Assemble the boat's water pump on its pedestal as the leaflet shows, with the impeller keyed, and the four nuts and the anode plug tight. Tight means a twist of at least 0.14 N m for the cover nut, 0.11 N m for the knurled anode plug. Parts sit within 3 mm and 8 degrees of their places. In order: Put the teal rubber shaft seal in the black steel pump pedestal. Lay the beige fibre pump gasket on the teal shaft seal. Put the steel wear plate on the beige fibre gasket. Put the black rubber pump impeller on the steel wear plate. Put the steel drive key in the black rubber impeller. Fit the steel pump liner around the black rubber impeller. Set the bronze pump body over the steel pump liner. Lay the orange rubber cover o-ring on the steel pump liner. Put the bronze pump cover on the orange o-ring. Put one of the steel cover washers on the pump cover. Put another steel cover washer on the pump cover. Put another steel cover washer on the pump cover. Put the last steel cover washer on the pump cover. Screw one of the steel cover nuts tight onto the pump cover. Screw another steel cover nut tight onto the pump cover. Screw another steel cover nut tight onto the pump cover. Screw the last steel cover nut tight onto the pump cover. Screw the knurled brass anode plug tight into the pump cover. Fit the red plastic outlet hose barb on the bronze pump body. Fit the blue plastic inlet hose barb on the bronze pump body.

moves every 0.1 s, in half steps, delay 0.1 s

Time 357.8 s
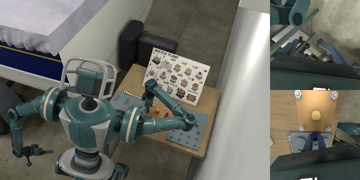C547 R541843534501600499487499401023e588800477 L371936507561564547421546541110e346829505

hold
hold
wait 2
R501468498
R504434495
R513412485
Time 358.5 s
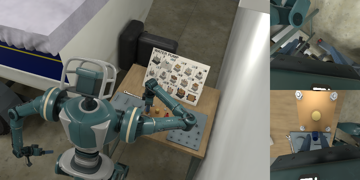C547 R541838534501600499487499401030e589798478 L371936507561564547421546541110e346829505

R521408471500500500530e514444480
R527408460e519432461
R530416457e514440457
R524436468
R515460481
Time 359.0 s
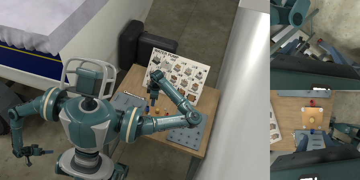C547 R547815525501600500487500401058e592785469 L371936507561564547421546541110e346829505

R508480494
hold
R500500500
hold
hold
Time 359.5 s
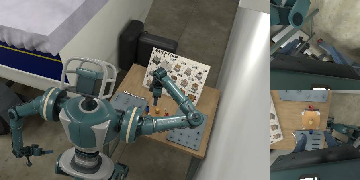C547 R549811523501600499487499401060e592784469 L371936507561564547421546541110e346829505

hold
hold
hold
hold
hold
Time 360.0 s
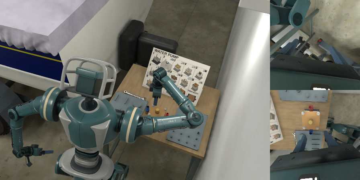C547 R549811524501600499487499401060e592784469 L371936507561564547421546541110e346829505

done
